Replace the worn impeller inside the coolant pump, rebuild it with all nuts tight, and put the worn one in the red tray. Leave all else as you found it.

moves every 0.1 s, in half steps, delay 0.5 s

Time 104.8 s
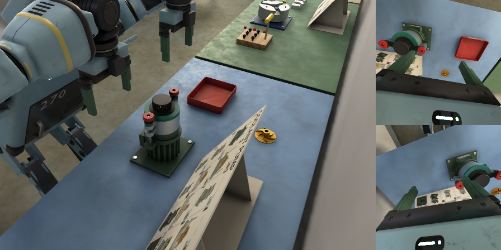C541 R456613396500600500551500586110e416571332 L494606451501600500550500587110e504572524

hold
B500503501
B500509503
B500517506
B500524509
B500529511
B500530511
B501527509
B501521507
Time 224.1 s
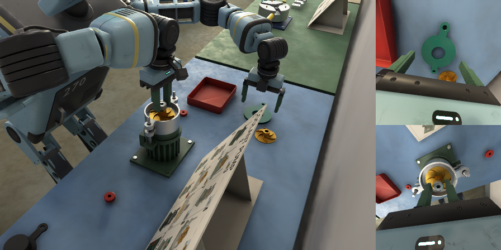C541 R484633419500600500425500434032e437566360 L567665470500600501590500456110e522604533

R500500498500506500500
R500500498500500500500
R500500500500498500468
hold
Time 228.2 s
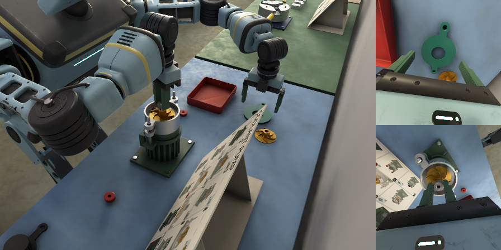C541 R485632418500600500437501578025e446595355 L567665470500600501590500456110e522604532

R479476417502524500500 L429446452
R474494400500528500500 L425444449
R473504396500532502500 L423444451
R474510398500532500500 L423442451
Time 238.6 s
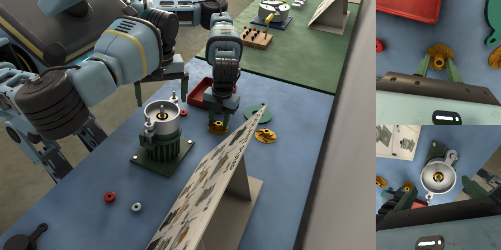C541 R484632418500600500403500477110e443587354 L530674451500600499590500456039e523606527

L500450500
L500458500
L500472500
R500502500 L500488500
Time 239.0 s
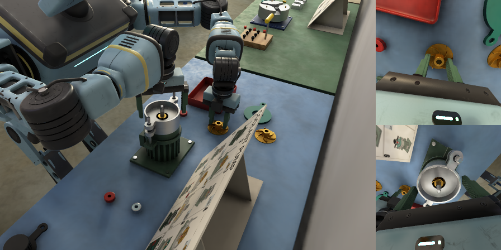C541 R485640418500600500403500477110e444591354 L530671451500600500590500456040e523605527

L500496500
hold
hold
R500500500500500500460 L500500500500500500520
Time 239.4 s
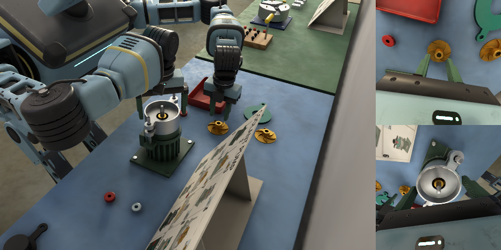C541 R485640418500600500403500477110e444591354 L530663451500600499590500456040e523601528

R500500500500500500460
R500500500500500500460
R500500500500500500490
R500490500500500500490
R500474500500500500490
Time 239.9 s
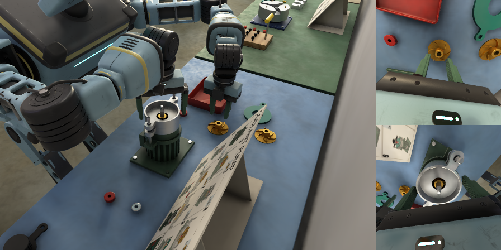C541 R485640418500600500403500477104e444591354 L530662451500600500590500456044e523601528

R500452500 L496492497
R500432500e492456509 L489476492
R493430491e486458502 L480454485
R482440473e490482498 L469432479e497460479
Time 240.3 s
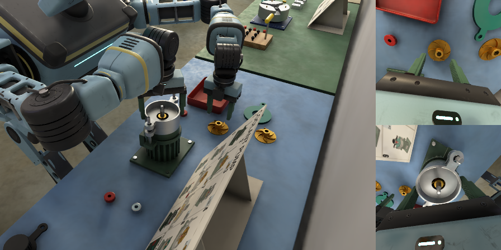C541 R485640418500600500403500477099e444591354 L530662451500600500590500456060e523601528

R468460446e458488461 L462416471e492452474
R456482422 L459408467e493452470
R448496408 L455410466e490450464
R447498406 L451408464
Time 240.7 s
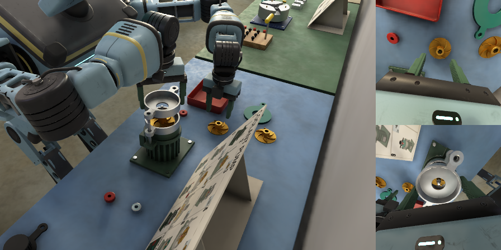C541 R485629418500600500403500477099e443586355 L528659450500600499590500456060e523600527

R447500406 L444420458
R447502406 L433436450
R447510406 L422456444
R448522408 L415474439e478470427
